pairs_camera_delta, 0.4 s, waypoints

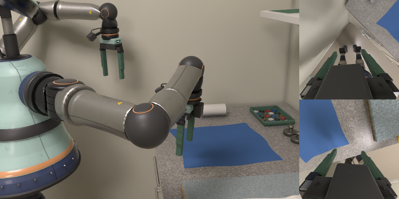R 101 128 962, -3 92 40, -41 35 -84, 80. L -137 -96 1260, 5 95 32, 75 18 -64, 80. Camera 1428, -5 -95 -32

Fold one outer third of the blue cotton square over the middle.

R: position x=+17 y=-8 z=+18 rotation rx=-4.6 ry=+15.2 rz=+1.1 | L: position x=+0 y=+0 z=+0
